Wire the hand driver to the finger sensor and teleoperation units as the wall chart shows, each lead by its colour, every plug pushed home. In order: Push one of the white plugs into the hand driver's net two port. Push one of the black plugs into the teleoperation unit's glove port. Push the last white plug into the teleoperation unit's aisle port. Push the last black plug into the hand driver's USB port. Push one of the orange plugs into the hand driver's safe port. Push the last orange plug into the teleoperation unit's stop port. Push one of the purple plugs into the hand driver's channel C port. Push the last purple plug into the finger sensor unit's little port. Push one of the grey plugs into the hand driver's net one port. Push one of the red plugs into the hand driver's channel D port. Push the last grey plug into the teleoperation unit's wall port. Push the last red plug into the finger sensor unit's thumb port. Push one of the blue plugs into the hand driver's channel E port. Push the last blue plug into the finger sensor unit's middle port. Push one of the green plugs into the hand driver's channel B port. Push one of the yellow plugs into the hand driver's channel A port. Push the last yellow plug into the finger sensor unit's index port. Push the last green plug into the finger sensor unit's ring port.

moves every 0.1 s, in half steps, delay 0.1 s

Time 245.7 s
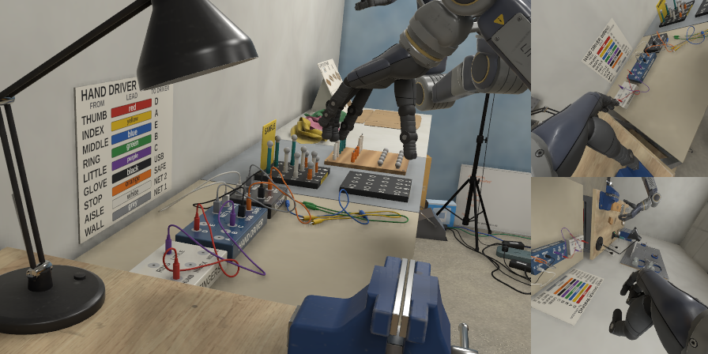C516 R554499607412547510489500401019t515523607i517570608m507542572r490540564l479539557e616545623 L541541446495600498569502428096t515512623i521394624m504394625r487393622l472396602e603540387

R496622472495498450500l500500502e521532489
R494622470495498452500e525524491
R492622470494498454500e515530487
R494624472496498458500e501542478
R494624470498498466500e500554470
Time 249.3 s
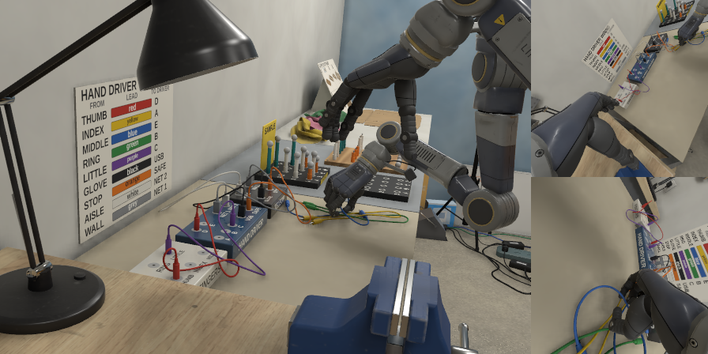C516 R555621591477594525427500432009t517528606i518560608m507544574r490540566l479539560e631595545 L541541446495600498569502428096t515512623i521394624m504394625r487393622l472396602e603539387

Rt500504500i500495500
Rt500504500i500495500
Rt500504500i501495500
Rt500504500i501495499
Rt500504500i501495499
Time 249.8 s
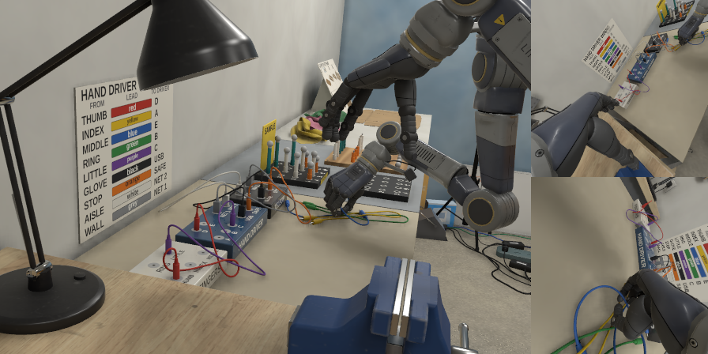C516 R555621591477594525427500432000t517534607i519553608m507544574r490540566l479539560e631595545 L541541446495600498569502428096t515512623i521394624m504394625r487393622l472396602e603539387

Rt500504500i500496499
Rt500504500i500497499
Rt500505499
Rt500505499
Rt500506499
hold
Rt501506499
Rt501506498
R502500502t501507498
R500500504t501503497i501498498
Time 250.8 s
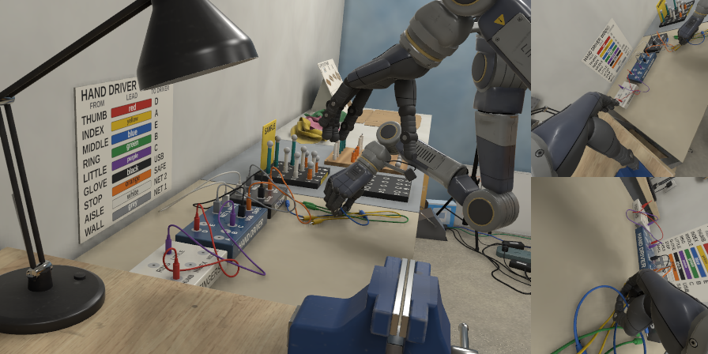C516 R555621591477594525427500432000t517541608i519551609m507544574r490540566l479539560e631595545 L541541446495600498569502428096t515512623i521394624m504394625r487393622l472396602e603539387

Rt501505496i501495497m500500498r500500499l500500499
Rt502508495i502492495m500500497r500500497l501500497
Rt502510494i502491494m500500497
Rm500500497r500500497
R502494500m500500497r500500497l501500498
